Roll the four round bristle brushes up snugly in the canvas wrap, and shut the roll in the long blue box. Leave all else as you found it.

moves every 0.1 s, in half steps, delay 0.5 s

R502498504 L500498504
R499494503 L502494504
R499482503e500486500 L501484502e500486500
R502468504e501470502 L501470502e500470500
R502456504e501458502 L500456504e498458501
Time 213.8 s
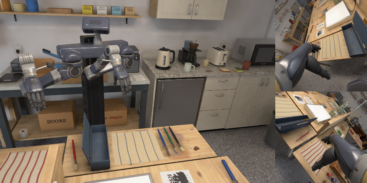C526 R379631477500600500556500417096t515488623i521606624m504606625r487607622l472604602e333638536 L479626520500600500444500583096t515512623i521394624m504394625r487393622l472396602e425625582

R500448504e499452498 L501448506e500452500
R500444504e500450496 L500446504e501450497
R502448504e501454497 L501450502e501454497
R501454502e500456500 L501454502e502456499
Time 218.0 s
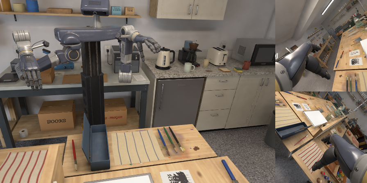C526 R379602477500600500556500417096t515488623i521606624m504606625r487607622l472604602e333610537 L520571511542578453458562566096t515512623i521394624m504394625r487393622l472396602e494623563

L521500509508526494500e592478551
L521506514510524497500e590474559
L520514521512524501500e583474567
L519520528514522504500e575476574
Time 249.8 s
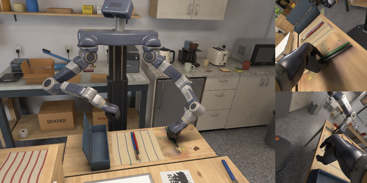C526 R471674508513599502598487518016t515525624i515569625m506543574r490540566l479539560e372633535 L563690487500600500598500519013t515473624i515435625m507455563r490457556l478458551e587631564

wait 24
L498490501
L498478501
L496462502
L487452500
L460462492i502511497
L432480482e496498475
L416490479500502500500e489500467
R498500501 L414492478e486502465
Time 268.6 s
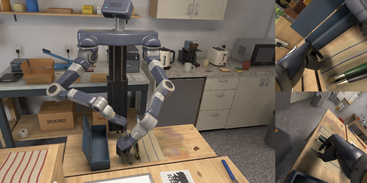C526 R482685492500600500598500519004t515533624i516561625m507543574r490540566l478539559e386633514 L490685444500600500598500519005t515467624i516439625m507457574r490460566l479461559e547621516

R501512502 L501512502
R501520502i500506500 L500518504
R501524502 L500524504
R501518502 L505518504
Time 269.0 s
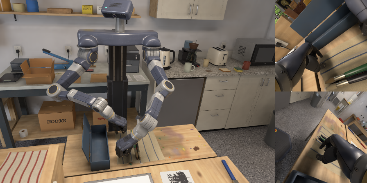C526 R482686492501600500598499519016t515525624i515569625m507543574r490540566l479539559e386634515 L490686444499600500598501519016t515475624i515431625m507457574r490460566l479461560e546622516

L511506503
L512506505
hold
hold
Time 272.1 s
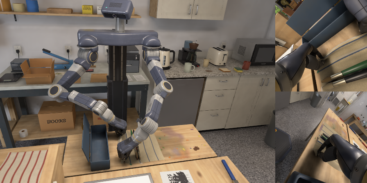C526 R483691492502600500598498519000t515538623i517553624m507544564r490541557l479541552e387636516 L491691444498600500598502519000t515461623i517446624m507456564r490458557l479460552e545624516

R501502502m500500497r500501497l500501498 Lm500500497r500500497
Rm500500497l500501498 Lm500500497r500500497
Rm500500497r500501497l500501498 Lm500500497r500499497l500500498
Rt501509497 Lr500499497l500500498
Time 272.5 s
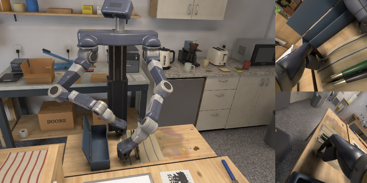C526 R483691492502600500598498519000t515538623i517553625m506544568r490541560l478540555e387636516 L491691444498600500598502519000t515461623i516446624m507457569r490459562l478460556e545624516

Rm500501498 Lm500500497
Lm500499498r499499498l500499499
R501496502 L503496505l500499499
R506484503 L507482505
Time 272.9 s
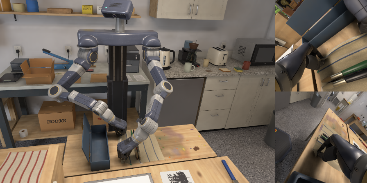C526 R483691492502600500598498519000t515539623i517552625m506544566r490542558l478541553e387636516 L491691444498600500598502519000t515461623i517447624m507456567r490459559l479459554e545624516

R512470505499500503500 L511468503499500498500
R512464505 L514462504
R510468506 L510468506
R506482503 L505482506502500499500
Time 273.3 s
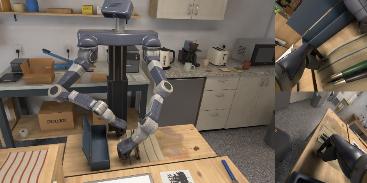C526 R483691492502600500598498519000t515539623i517552625m506545563r490543556l478542551e387636516 L491691445498600500598502519000t515461623i517447624m507456563r490458556l478459552e545624516

L502494504
hold
hold
hold
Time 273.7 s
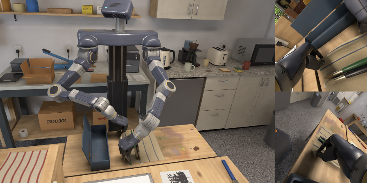C526 R485685492500600500598500519000t515539623i517552625m506545563r490543556l478542551e388634514 L493685445499600499598501519000t515461623i517447624m507455563r490457556l478458551e549623517

hold
R514484506497500504500 L516488505497500504500
R528468510497500508500e524476460 L531480508497500506500
R535462511498500510500 L539478509497500508500
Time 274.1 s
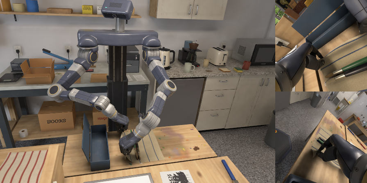C526 R485683492500600500598500519000t515539623i517552625m506545563r490543556l478542551e388633513 L493683445500600500598500519000t515461623i517447624m507455563r490457556l478458551e550622517

R539466509498502510500 L539480509499502512500e529498512
R541474510498500513500 L537482510499500514500
R542482512496500518500 L537486510497500515500
R545492512495500521500 L535494511496500518500
R546500510495500521500 L534498509497500520500
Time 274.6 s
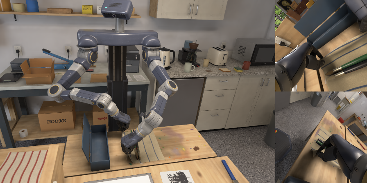C526 R489679493496600499598504519000t515539623i517552625m506545563r490543556l478542551e393630506 L498681446497600499598503519000t515461623i517447624m507455563r490457556l478458551e555623519

R544508511496500518500 L531506508497500520500
R540514511495500516500 L529510507497500520500
R531520508495500516500 L524514508498500517500
R524526508497500515500e556486491 L519512506497500515500
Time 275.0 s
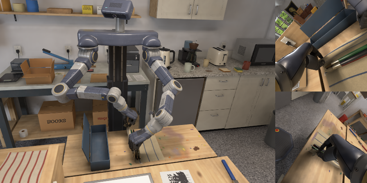C526 R497674495485599497597515518000t515539623i517552625m506545563r490543556l478542551e406624496 L505677447486599497597514518000t515461623i517447624m507455563r490457556l478458551e561625524

R514528506498500513500 L513514507498500513500
R509528504497500511500 L509514504498500513500
R506528503498500510500 L506512503497500511500
R505526502497500508500 L503510505498500510500
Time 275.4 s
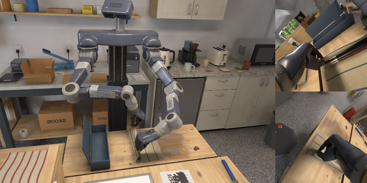C526 R506676496471596494594529518000t515539623i517552625m506545563r490543556l478542551e421621492 L512679448471596495594529518000t515461623i517446624m507455563r490457556l478458551e563629528

R502516504498500505500 L500506504
R499504503
hold
hold
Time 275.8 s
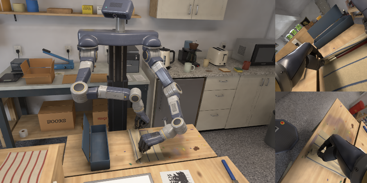C526 R509683497462592493590539517000t515539623i517552625m506545563r490543556l478542551e430620491 L515682449461592493590539517000t515461623i517446624m507455563r490457556l478458551e561631528

hold
hold
hold
hold
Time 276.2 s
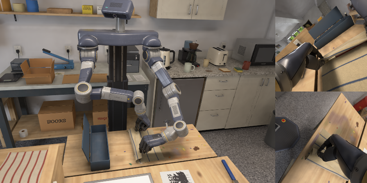C526 R510685497458590492589543517000t515539623i517552625m506545563r490543556l478542551e432620492 L515683449458591492589543517000t515461623i517446624m507455563r490457556l478458551e560631528

Rt501508497i501493497m500499500 Lt501494498i501506498r500500501
Rt500502499i500500499m500500502r500498504l500499501 Lt501499500i500500499m500501504r500502503l500500502
Rt500495500i499507500m500499506r500496506l500499504 L496498502t500506501i499494501m499501509r500501505l501503505
Rt500492501i499510501m500499507r500498505l501498505 Lt500508501i499491501m499501507r500501506l501502505
Ri499510501r500500503 Lt500508502i499492502r500501504l500501503
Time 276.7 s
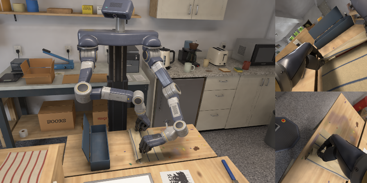C526 R510685497458591492589542517000t515539623i517552625m506545563r490543556l478542551e432620492 L515683449458591492589542517000t515461623i517446624m507455563r490457556l478458551e560631528

Ri499505501m500500502r500500502 Lt500504501m500500502r500500502l500500502
R504492503m500500502r500500502l500500502 L505490504t500502500m500500502r500500502l500500502
R514478506501500497500m500500502r500500502 L514476506499500498500m500500502r500500502
R522474507501500493500t500497500i500502500m500500502r500500502l500500502 L525474509501500493500t500503500i499497500m500500502r500500502l501500502
R526482507503500485500m500500502r500500502 L531484511503500485500r500500502
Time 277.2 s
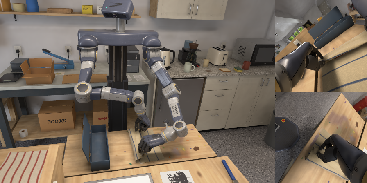C526 R510685497458591492589542517005t515533624i516561625m506544570r490540562l478540556e432620492 L515683449458591492589542517005t515467624i516439625m506456571r490459562l479461556e560631528

R526492507504500478500t500495500i500505500r500500502 L532496510503500480500t500505500i499496499
R523496506504500478500m500500502l500500501 L531498508503500480500i500497500r500501501l500500501
R522496504504500478500t500495500i500505500 L531500508505500479500t500505500i500495500e519478497
R523498506504500478500 L530500509504500478500
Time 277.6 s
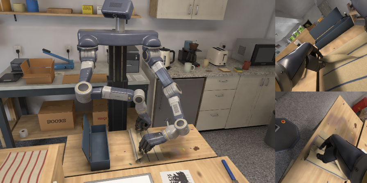C526 R512683498460591492590541517007t515531624i515563626m507544572r490540564l478540558e433620491 L517680449460591492589541517007t515469624i516437626m506456573r490459564l478461558e562631529

R523500506504500478500t500495500i500505500l501499501e482518509 L531500508504500478500t500505500i500495500
R524498508503500476500e484518508 L530500509505502479500i500496500
R522498507503500476500t500495500i499505500 L531500508505500479500t500505500i500495500
R522498507504500478500 L531500508504500478500
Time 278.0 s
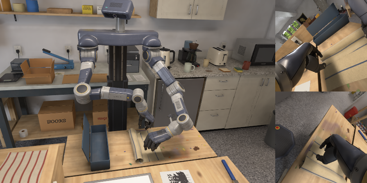C526 R519681499474596495595526518014t515526624i515567626m507544574r490540566l478540559e431622492 L525680451473596495594528518014t515474624i515433625m506456574r490460566l479461559e566629531

R518498504504500482500 L523500508502500483500
Ri500501500 L510500506
hold
hold
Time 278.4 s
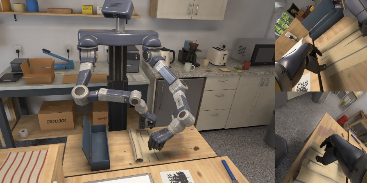C526 R525681500491600498598509519022t515521624i515572626m507544574r490540566l479539560e427626494 L533681453489599498598512518022t515479624i515428626m506456574r490460566l479461560e570625531

hold
hold
hold
R497498504
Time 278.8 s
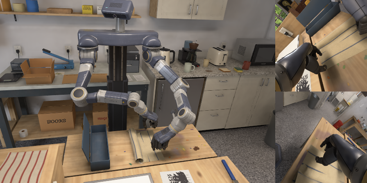C526 R529681500501600500598499519026t515519624i515575626m507544574r490540566l479539560e425630497 L537681454498600500598502519026t515481624i515425626m506456574r490460566l479461560e573624531

hold
R497500504
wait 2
R498516501 L496516502
R498534501 L496534502
R499538503 L496536502
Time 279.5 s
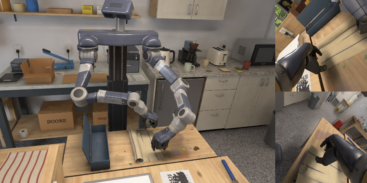C526 R528681501501600500598499519026t515518624i515575626m507544574r490540566l479539560e425630497 L537681453498600500598502519026t515481624i515425626m506456574r490460566l479461560e572624531

R499530503 L496530502
R498524501 L497524504
R498520501 L497518504
L499510503
R496504502 L496504502
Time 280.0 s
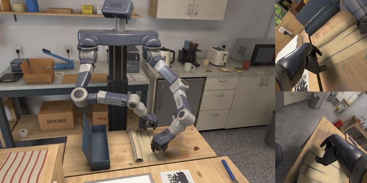C526 R528686501501600500598499519026t515518624i515575626m507544574r490540566l479539560e426633499 L537686453498600500598502519026t515481624i515425626m506456574r490460566l479461560e570625530

R490504498 L489504501
R480504497 L483504498
R476504497t501499501e478500500 L478504498
R476504497t501498501 L477504499
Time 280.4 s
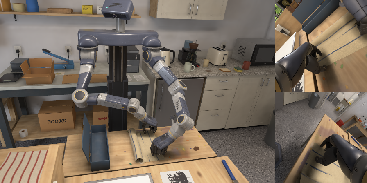C526 R529691501501600500598499519026t515518624i515575626m507544574r490540566l479539560e426634500 L537690453498600500598502519026t515481624i515425626m506456574r490460566l479461560e569627530

R483504498t501497501 L482504500t501495500
Rt501495501 Lt501494500
Rt501494501
Rt501493501 Lt501492499
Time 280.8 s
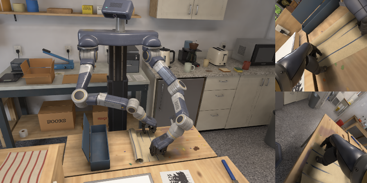C526 R527691500501600500598499519025t514520624i515576626m507544574r490540566l479539560e424634500 L536690453498600499598502519030t515485625i515425626m506456574r490460566l479461560e568626529

Rt501492501
Lt501492499
Rt501492501 Lt500494499
hold
